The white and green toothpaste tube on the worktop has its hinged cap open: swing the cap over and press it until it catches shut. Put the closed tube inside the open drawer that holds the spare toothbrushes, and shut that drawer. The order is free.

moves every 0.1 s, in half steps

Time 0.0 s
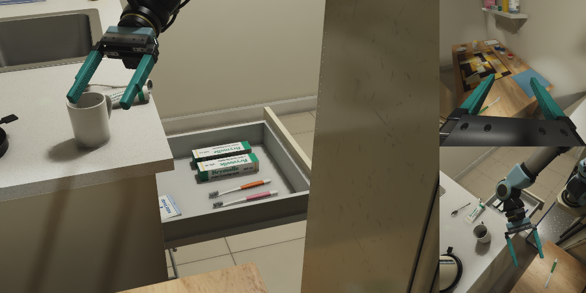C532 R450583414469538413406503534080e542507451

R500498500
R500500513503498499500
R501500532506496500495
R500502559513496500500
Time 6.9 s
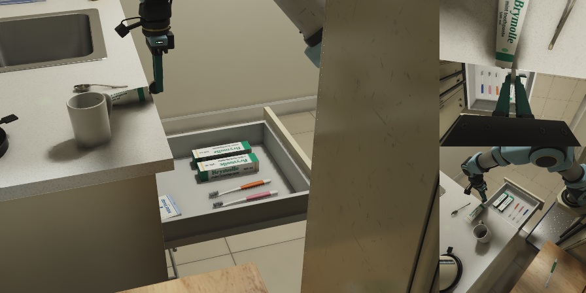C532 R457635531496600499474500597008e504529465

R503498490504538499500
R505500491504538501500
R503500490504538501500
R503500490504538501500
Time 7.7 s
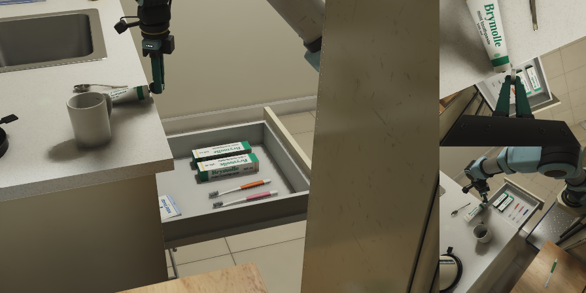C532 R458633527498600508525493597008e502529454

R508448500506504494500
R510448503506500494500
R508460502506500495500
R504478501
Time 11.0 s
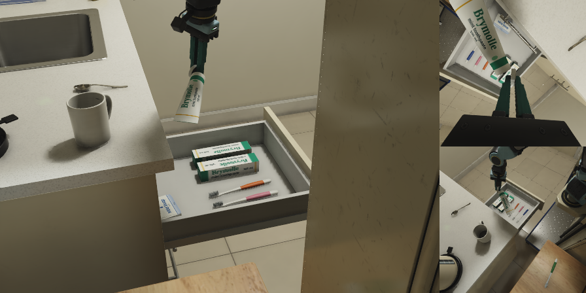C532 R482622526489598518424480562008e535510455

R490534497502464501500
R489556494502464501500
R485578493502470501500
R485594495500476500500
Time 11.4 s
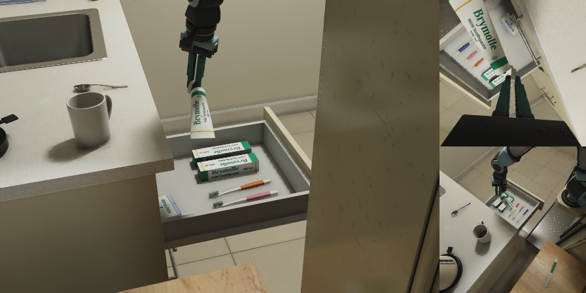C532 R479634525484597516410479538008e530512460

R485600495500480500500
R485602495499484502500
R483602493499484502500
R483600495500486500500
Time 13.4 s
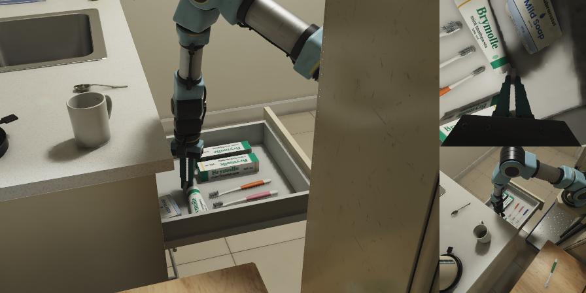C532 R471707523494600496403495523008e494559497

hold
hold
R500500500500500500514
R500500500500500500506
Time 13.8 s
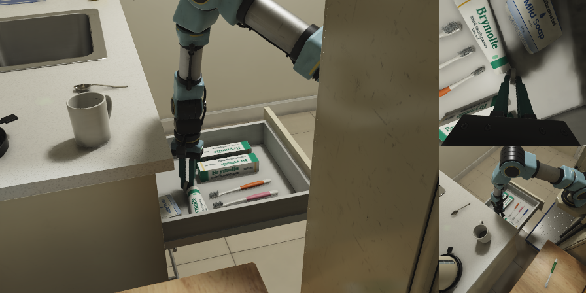C532 R471707523494600496403495523017e494559497

hold
hold
R502496507499500502500
R505492518501500504500
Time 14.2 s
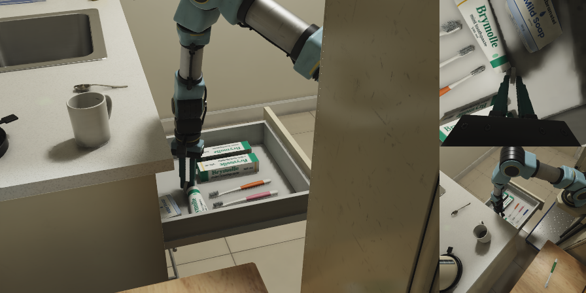C532 R471707523494600496403495523014e495559498

R508488528500500508500
R507486530497500510500
R498488527496500513500
R479492519494498519500
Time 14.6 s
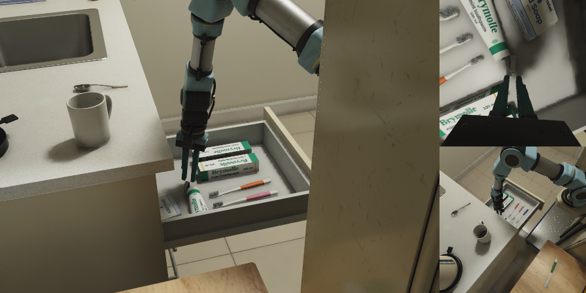C532 R471704529485599494404486523014e503557507

R467494511494498519500
R461494504496500518500
R469496490498500512500
R486500477498500506500
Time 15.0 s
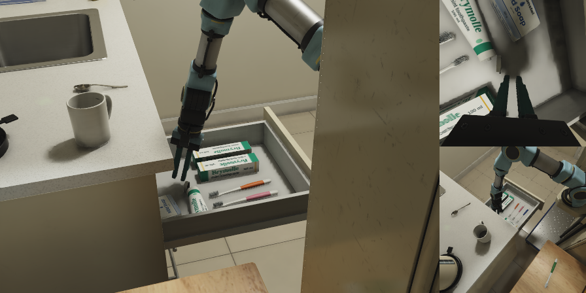C532 R464704529474596491405477523014e510559515

R505502472
R523500480
R526500489
R520500490
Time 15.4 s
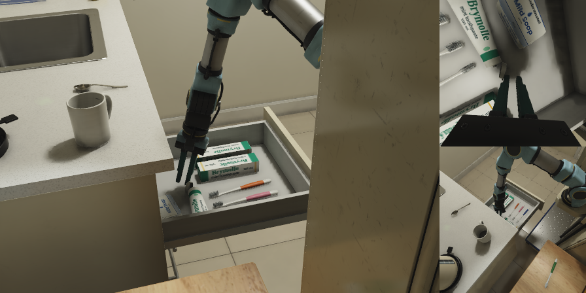C532 R468705525474596491406477523014e514558518

R514500490
R512500489
R510500488
R510500488
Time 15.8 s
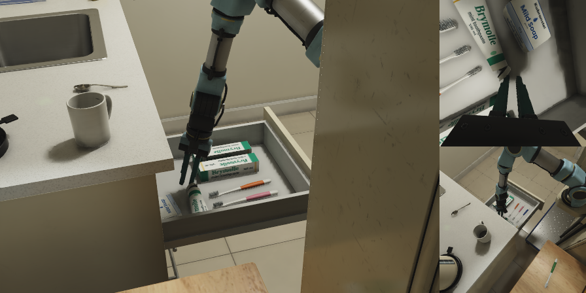C532 R470705523474596491406477523014e516558519

R509498486
R507498483
R505498483
R505500485
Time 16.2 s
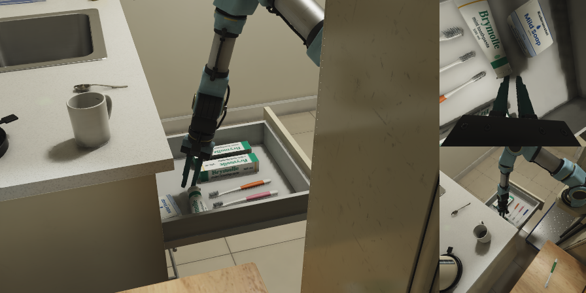C532 R472705520474596491406477523014e517558520

R504500489
hold
hold
hold
R503490505
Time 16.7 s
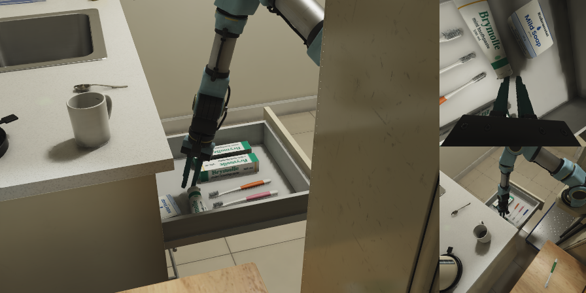C532 R472705519474596492406476523014e518558521

R502474513
R510446516
R521424513500502500500
R541418515498506499500
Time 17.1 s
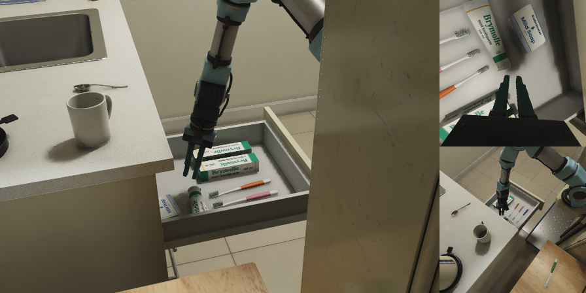C532 R474694522474596491406476524014e520548515

R562424524494514498496
R580444533492522498500
R590464541490526497500
R596476543490528497500
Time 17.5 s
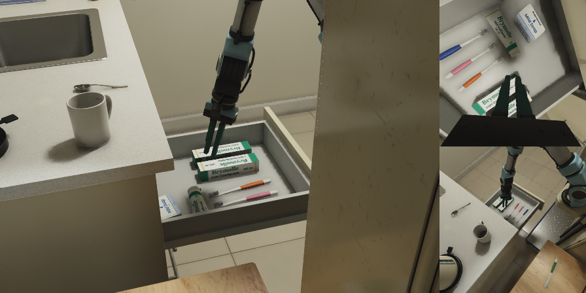C532 R490682529474596490410479538010e532537512

R597476543490528497497
R596478543490528497500
R596478543490528497500
R599480539492526498500
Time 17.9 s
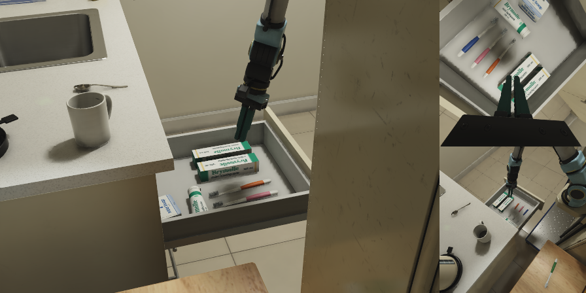C532 R508678537473596489419484556005e544533513

R601484538492522498495
R602488536492518498500
R601490532494514498500
R602494528498510499500
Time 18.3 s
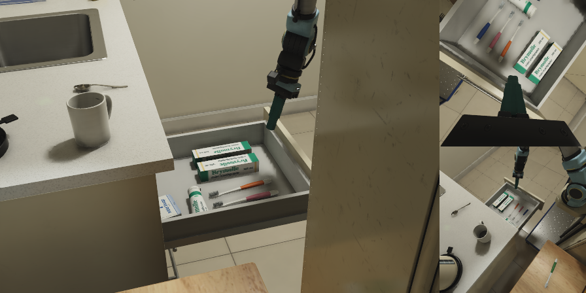C532 R533674546472595488429488570000e554532515

R605500525499506497500
R607504521
R603508520500500500500
R593530510499500504500
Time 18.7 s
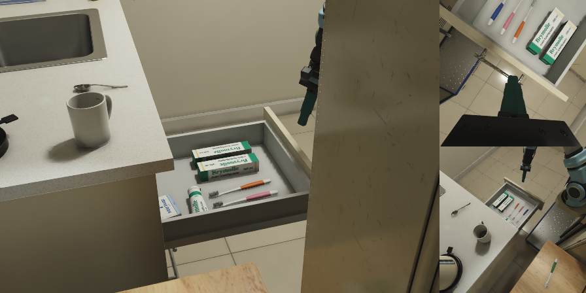C532 R556675551473595488431489571000e566533518

R575556501498500506500
R545580489495500509500
R519594481494500511500
R503596478496500511500e549582551
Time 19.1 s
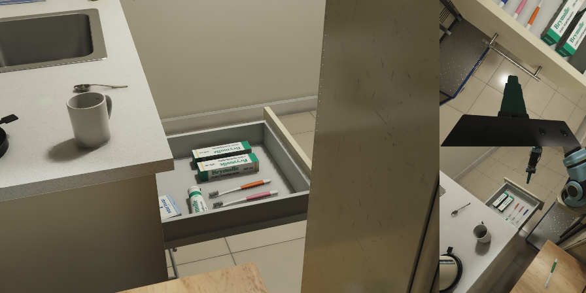C532 R567692549466593485432487572000e580547529

R498584479496500511500e535576542
R489556482498500508500e517552526
R480528485e505524512
R483508493
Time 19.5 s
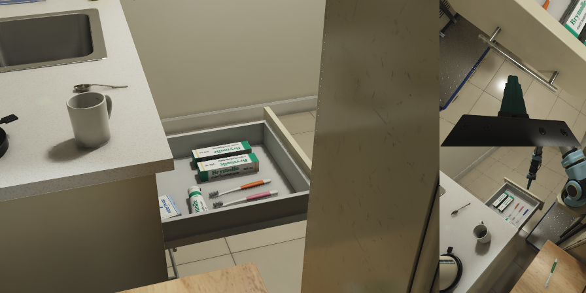C532 R564705545461590483432484572000e584559535

hold
hold
hold
R485498495
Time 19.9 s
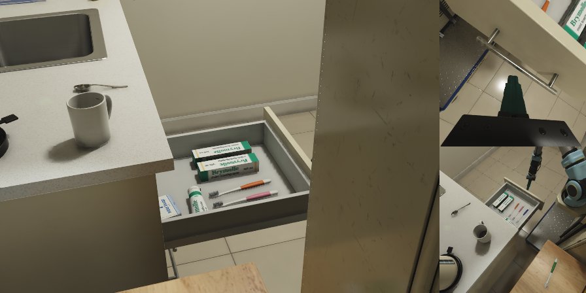C532 R563705545461591483432484572000e584559536

R466498489499500502500
R446500485
R433500481499498504500
R407498475496496505500
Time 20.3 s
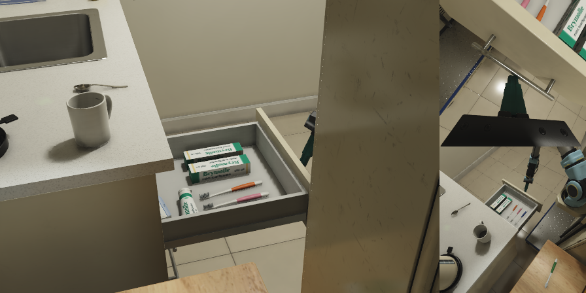C532 R553705542460590483432484572000e581559536

R402498471496496505500
R398498470498496506500
R400496471498496506500
R400496471496496505500
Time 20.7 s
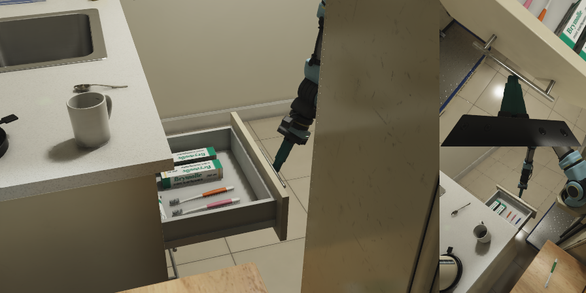C532 R530705536458588480431483570000e573560537

R398496470496496505500
R400494471496496507500
R400494471498496508500
R401494469498496508500
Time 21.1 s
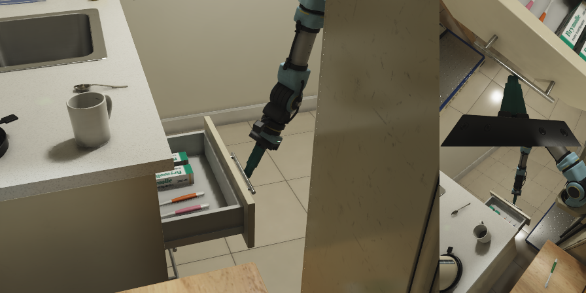C532 R509705531455587478430482569000e563563538

R399494468496494507500
R399494468
R397494468498496506500
R399494468498496508500
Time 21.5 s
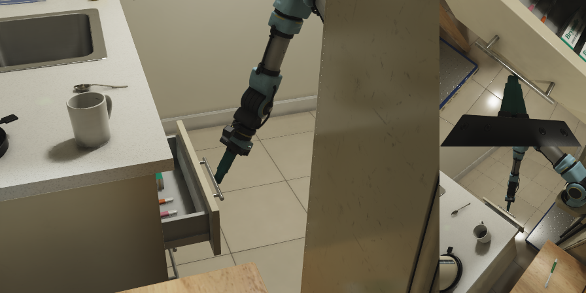C532 R488705525453585475429481568000e551566538

R401492469496494507500
R405492470496496507500
R408492471498496508500
R424492476
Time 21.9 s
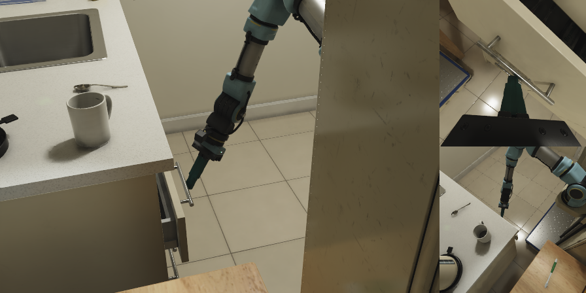C532 R469705520451583473428479566000e538569536

R438492478
R455492484
R464492487
R472492489
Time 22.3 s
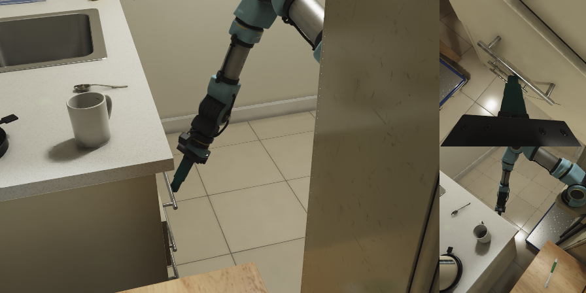C532 R461705518451583473428479566000e531570534

R476492490
R485494495
R494498498
hold
hold
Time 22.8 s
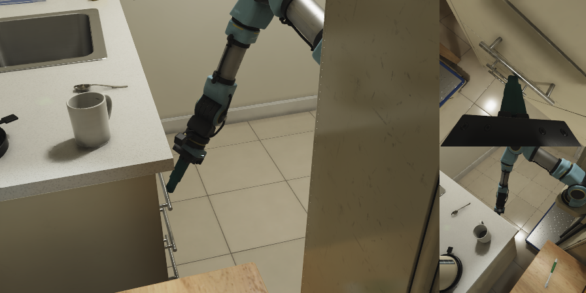C532 R458705517451583472428479566000e528570533

R513494504
R535488509499500502522
R562478517
R574468519500500500540e546458500
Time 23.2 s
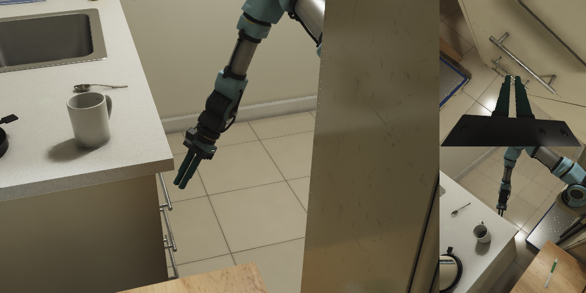C532 R467701519450582472428479566014e535568534

R576458520500498500540e541448490
R568454517498498499540e538446487
R555464513498500499540e529458488
R535474509500500500540e518472489
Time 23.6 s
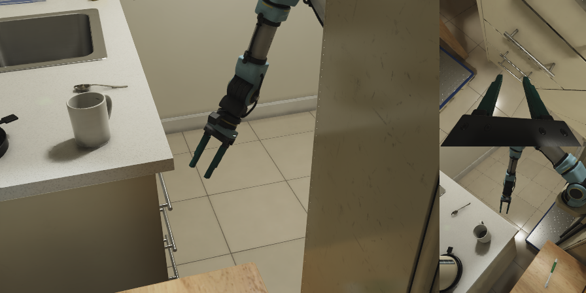C532 R480694522450582472428479566045e544557532

R518486504500500500535e507482492
Re499494497
hold
hold
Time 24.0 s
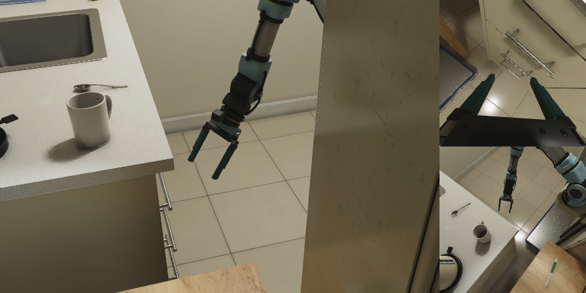C532 R482692523450582472428479566080e545555532

hold
hold
hold
hold
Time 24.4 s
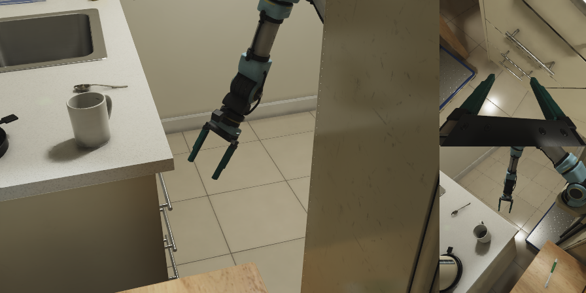C532 R482692523450582472428479566080e544555532

hold
hold
hold
hold
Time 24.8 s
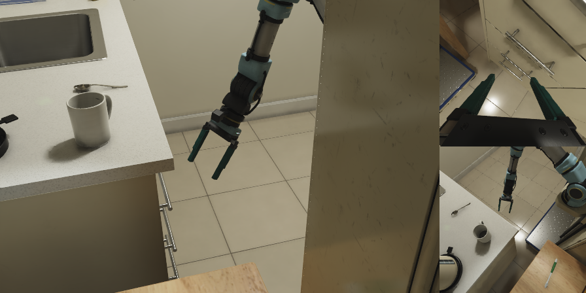C532 R482692523450582472428479566080e544555532

done
